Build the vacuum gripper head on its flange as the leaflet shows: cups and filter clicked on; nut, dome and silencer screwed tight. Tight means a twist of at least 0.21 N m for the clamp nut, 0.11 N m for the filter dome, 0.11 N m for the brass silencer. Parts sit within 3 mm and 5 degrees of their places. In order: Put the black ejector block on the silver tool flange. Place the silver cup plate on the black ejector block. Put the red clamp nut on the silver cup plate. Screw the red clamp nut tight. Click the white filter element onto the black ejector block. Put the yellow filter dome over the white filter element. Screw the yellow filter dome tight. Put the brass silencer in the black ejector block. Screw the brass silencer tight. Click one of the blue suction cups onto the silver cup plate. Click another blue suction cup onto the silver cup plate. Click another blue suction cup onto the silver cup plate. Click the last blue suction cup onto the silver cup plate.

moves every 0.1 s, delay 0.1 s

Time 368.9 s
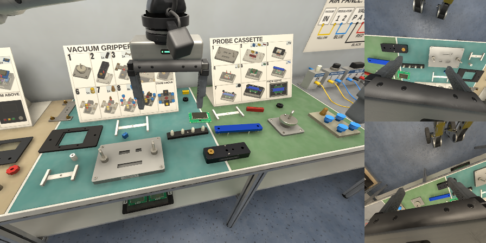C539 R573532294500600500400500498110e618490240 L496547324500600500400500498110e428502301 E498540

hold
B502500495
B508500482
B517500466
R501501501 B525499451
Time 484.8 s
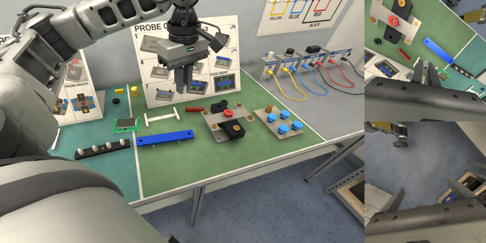C545 R621557240500600501540500592110e601490171 L503562345500600500419500442013e434528341 E536546

B500500423
B500500427
B500500432
B500500439
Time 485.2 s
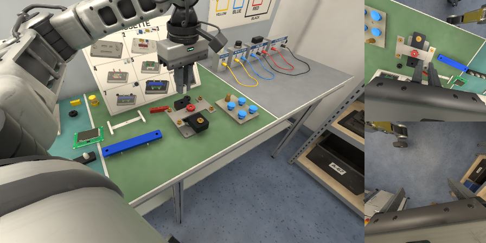C545 R621557240500600501540500592110e601490171 L503562345500600500419500442013e434528341 E536546

B500500448
R500500501 B500500457
B500500467
L499500500 B500500477
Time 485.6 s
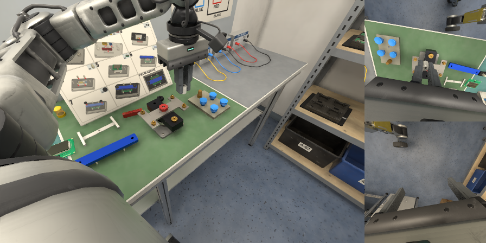C545 R621557240500600501540500592110e601490172 L503562345500600500419500442013e434528341 E536546

B500500488
R500500501 L499500500
hold
L499500500500499500500
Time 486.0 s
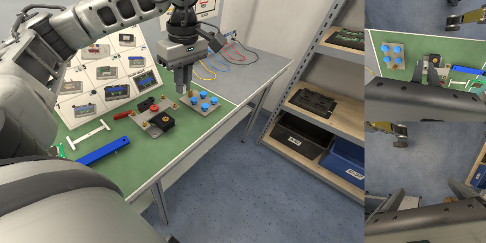C545 R621557241500600500540500592110e602490172 L503562345500600500419500442013e434528341 E536546

hold
hold
L500501500
L498504500
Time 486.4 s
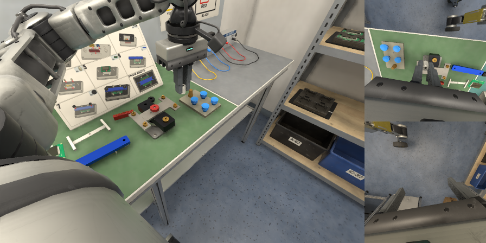C545 R621557241500600500540500592110e602490172 L502562345500600500419500441013e434528341 E536546

L494509499
L486521498500501500500
L478532498
L473537498500501500500
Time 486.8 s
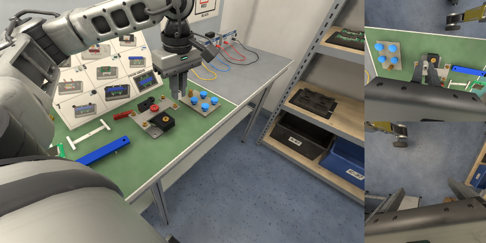C545 R621557241500600500540500592110e602490172 L498569345500600500419500442013e430530339 E536546

L474536497
L482525498500501500500
L491513499
L497505500
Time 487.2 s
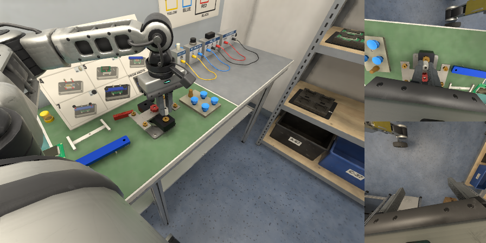C545 R621557241500600500540500592110e602490172 L489581344500600500418500443013e419533333 E536546

hold
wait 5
L500501499
L501503498
L502506498
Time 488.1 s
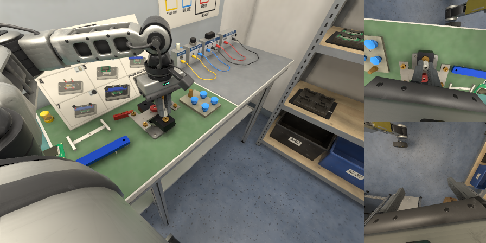C545 R621557241500600500540500592110e602490172 L489582344500600500418500443013e418533333 E536546

L501507499
L500506500
L500505500
L500504500
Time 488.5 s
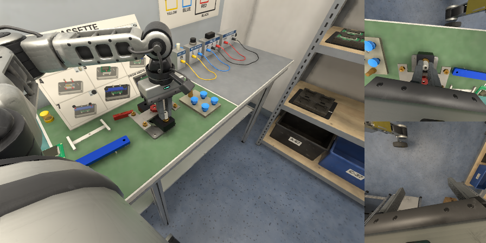C545 R621557241500600500540500592110e602490172 L489585344500600500418500443013e418534333 E536546

L500504500
L500504500
L500504500
hold
hold
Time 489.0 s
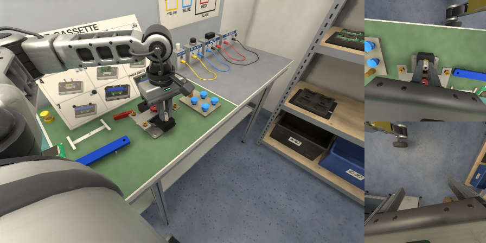C545 R621557241500600500540500592110e602490172 L489586344500600501418500443013e418534333 E536546

hold
hold
L500501500500500500522
L500501500499500500500
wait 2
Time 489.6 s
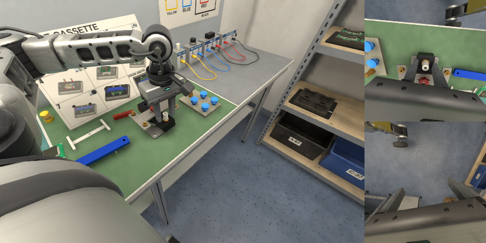C545 R621557241500600500540500592110e602490172 L489586344500600500418500443035e418534333 E536546

hold
L500495500
L499489500
L495479498
L489473494
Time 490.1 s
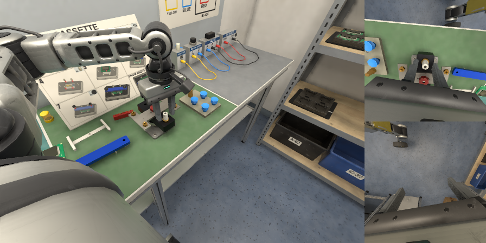C545 R621557241500600500540500592110e602490172 L489584344500600500418500443035e418534333 E536546

L476478488
L463488483500499500500
L453496479500498500500
L448500475
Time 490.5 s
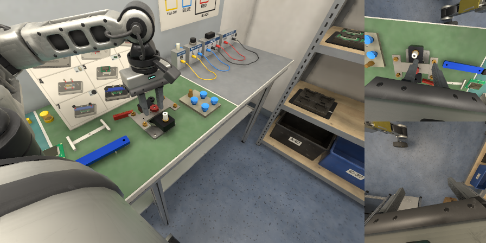C545 R621557241500600500540500592110e602490172 L479575339500600500418500442035e409530326 E536546

L446501473500499500500
L446501474500498500540e463488430
L446500476499498501540e471492427
L447499478499499501538e479493424
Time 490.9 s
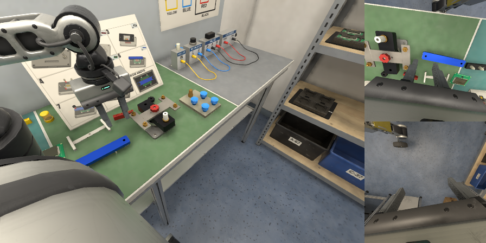C545 R621557241500600500540500592110e602490172 L456575329500600501420501440052e390525300 E536546

L447499478499499501500e488495423
L446499479500498500500e497500423
L444499482500498500500e505503431
L444500486e509504444
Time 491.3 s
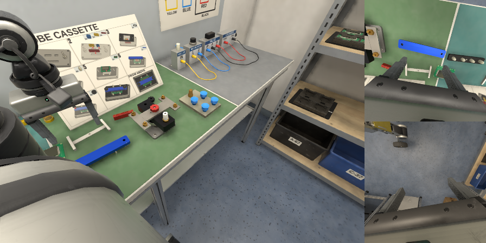C545 R621557241500600500540500592110e602490172 L433575320501600500421501439090e384523267 E536546

L450501493500499501500e508516466
L457501500500498501500e504546487
L460501506e503561505
L460501519e498522513
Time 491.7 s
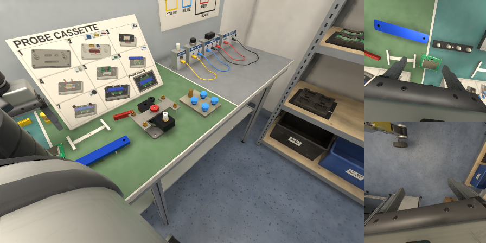C545 R621557241500600500540500592110e602490172 L412575316501600501422501437090e386533250 E536546

L459501533499499501500e492474521
L458503541499498501500e490463529
L457508545500498501500e492480535
Re500501500 L458519546501498501500e495497540
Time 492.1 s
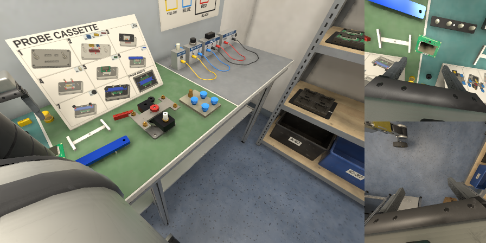C545 R621556241500600500540500592110e601490172 L394575328501600499423500436090e384531258 E536546

L460529545e498504542
L464533541501499501500e500505540
L469530535e502505536
L479520524501499502500
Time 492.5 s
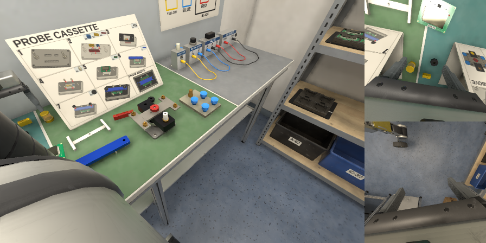C545 R621557241500600500540500592110e602490172 L378587346501600499425501434090e384532274 E536546

L490509514
L497503507
hold
L500500501500500500500
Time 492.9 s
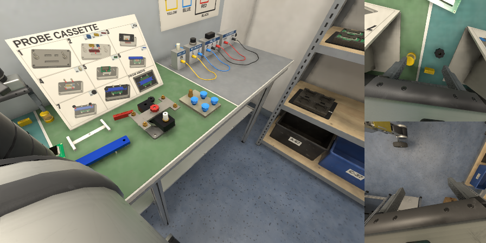C545 R621557241500600500540500592110e602490172 L372592352500600500425500434090e384533282 E536546

hold
hold
hold
L501501502
L502501503
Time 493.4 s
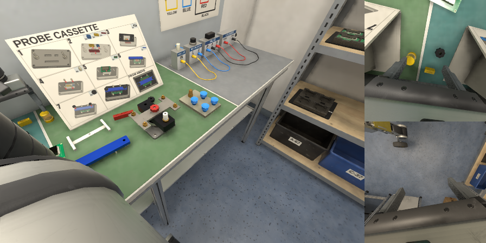C545 R621557241500600500540500592110e602490172 L372592353500600500425500434090e384533282 E536546

L502502504
L502502505
L502502505
L502502506
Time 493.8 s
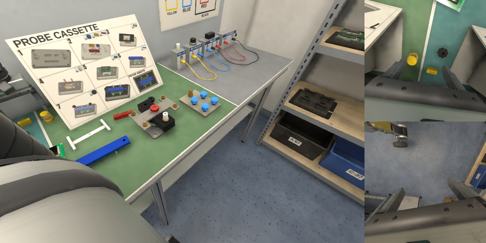C545 R621557241500600500540500592110e602490172 L373593355500600500425500434090e385533283 E536546

L502502506
L502503505
L501504503
L501505501
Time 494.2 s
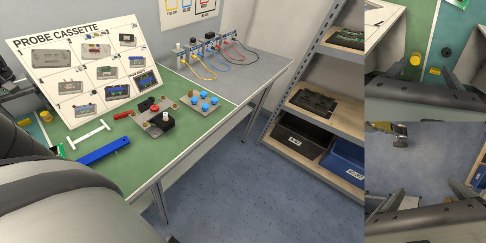C545 R621557241500600500540500592110e602490172 L373594357500600500425500433090e385533286 E536546

L500505500
L500506500
L500506500
L500505500
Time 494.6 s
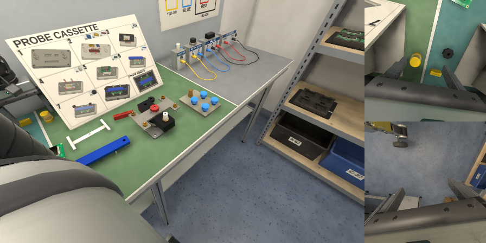C545 R621557241500600500540500592110e602490172 L374597357500600500425500434090e385533286 E536546

L499505500
L499505500
L500505500
L500505500
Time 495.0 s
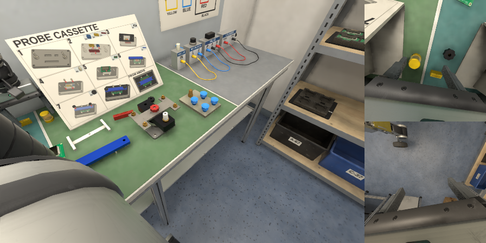C545 R621557241500600500540500592110e602490172 L373599357500600500425500434090e385533287 E536546

L500505500
L500505500
L500505499
L500505499e500504500
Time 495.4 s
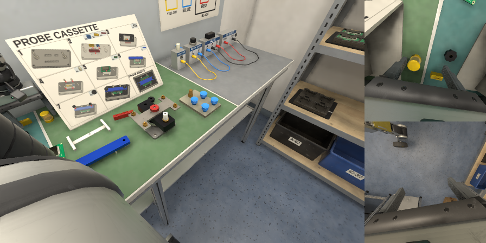C545 R621557241500600500540500592110e602490172 L373601357500600500425500434090e385534287 E536546

L500505500e500505500
L500505500
L500504500
L500504500
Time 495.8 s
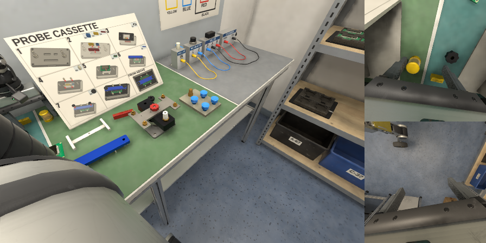C545 R621556241500600500540500592110e601490172 L373602357500600500425500434090e385534287 E536546

hold
hold
hold
L501500500500500500486
hold
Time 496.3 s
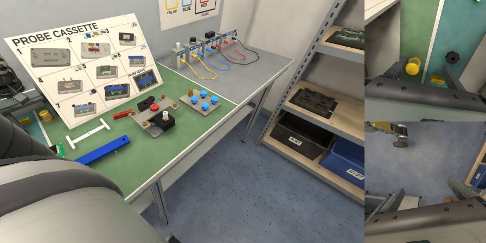C545 R621556241500600500540500592110e601490172 L373603357500600500425500434090e385534287 E536546

hold
hold
L500500500500500500484
hold
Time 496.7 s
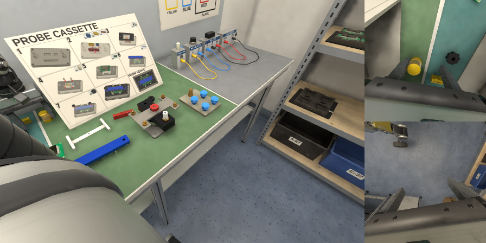C545 R621556241500600500540500592110e601490172 L374603357500600500425500434076e385534287 E536546

L500500499
hold
L500500500500500500484
hold
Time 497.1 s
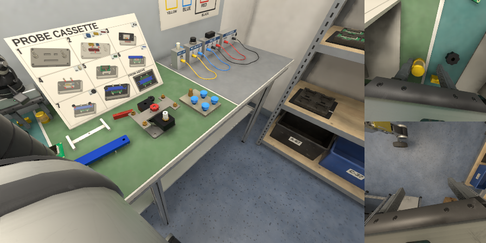C545 R621556241500600500540500592110e601490172 L374603357500600500425500434060e385534287 E536546

hold
hold
L500500500500500500484
hold
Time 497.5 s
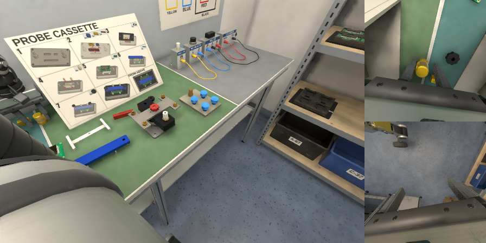C545 R621556241500600500540500592110e601490172 L374603357500600500425500434044e385534287 E536546

hold
hold
L500500500500500500472
hold
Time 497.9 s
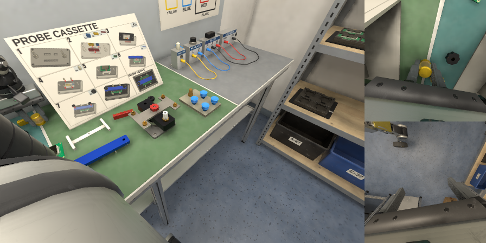C545 R621556241500600500540500592110e601490172 L374603357500600500425500434027e385534287 E536546

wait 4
L499496500
L499491498
L498479494500498500500
L499468490500494500500
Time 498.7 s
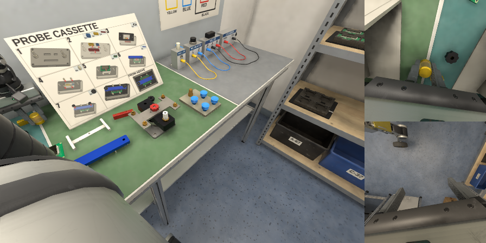C545 R621556241500600500540500592110e601490172 L373602356500600500425500434027e385534286 E536546

L507461482500486500500e497496477
Re501497500 L516459474500476500500
L528458467500466500500e497493466
L536458462499460499500e499492464
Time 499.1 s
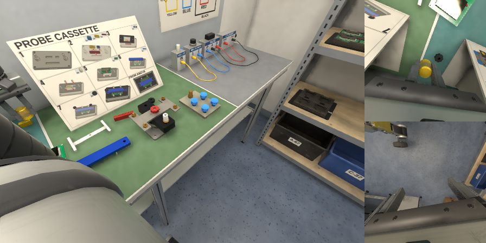C545 R621558241500600500540500592110e602490172 L376588349500600501441501420027e384534277 E536546

Re499497500 L541457461499457499500e501486466
L542460463499456499500e503477470
L546465472499456499500e503478482
L551470485499456499500e501484499
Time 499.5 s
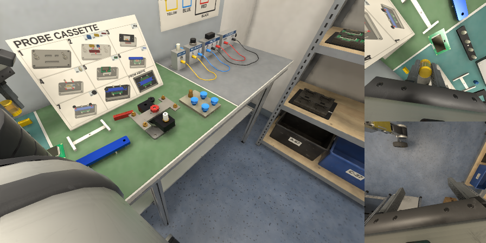C545 R621557241500600500540500592110e602490172 L392569333499600501498501400027e384526262 E536546

L554483497499455499500e499488514
L556495506500455499500e499488526
L556500509500456499500e500489534
L554501510500456499500e501490538
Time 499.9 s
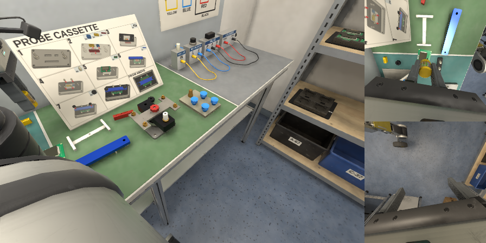C545 R621557241500600500540500592110e601490172 L414560330499600500560501420027e384520266 E536546

L554501511500456499500
L555501511500456499500
L556500511501456499500
L556500511501456499500
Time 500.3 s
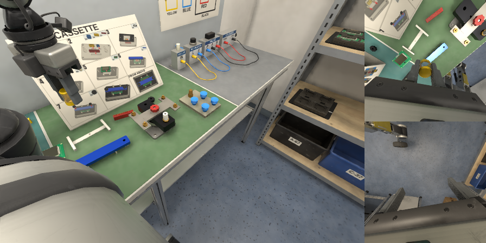C545 R621557241500600500540500592110e602490172 L437561334499600500596501472027e386516285 E536546

L556501511500456499500
L556502512500455499500
L556508511500455499500
Re500500501 L556515510500456500500e546536556
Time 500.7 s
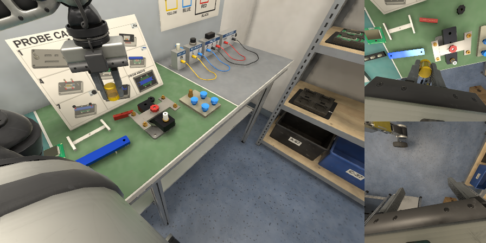C545 R621557241500600500540500592110e602490172 L461561338500600500593500536027e397523312 E536546

L553525509500459500500e545530543
L547532509501463500500
L533534506500473500500
L520529504500483499500
